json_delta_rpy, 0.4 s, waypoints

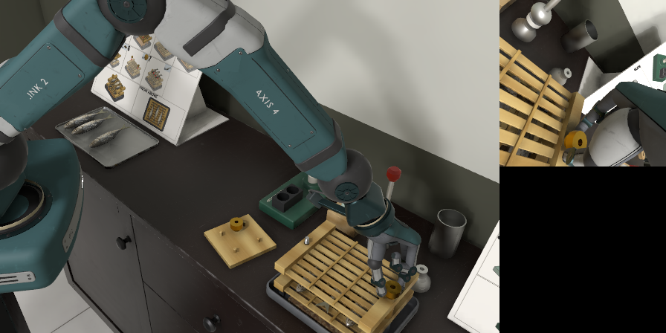R 654 -132 962, -3 -35 -94, 95 27 -13, 13, tips 15 27 124, 16 65 125, 7 45 63. Base. Camera 343 -625 1597, 12 79 -60, 99 -15 1

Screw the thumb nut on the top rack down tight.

{"arm": {"position": {"x": 0.7, "y": -0.8, "z": 0.7}, "rotation": {"roll": 2.9, "pitch": 0.8, "yaw": -4.5}, "grip": 0.00, "thumb": {"thumb_x": 1.3, "thumb_y": 8.1, "thumb_z": -1.9}, "index": {"index_x": 0.0, "index_y": -5.2, "index_z": -0.9}, "middle": {"middle_x": 0.0, "middle_y": 0.0, "middle_z": 0.6}}, "base": {"forward": -0.1, "left": 0.0, "turn_left": 0.0}}
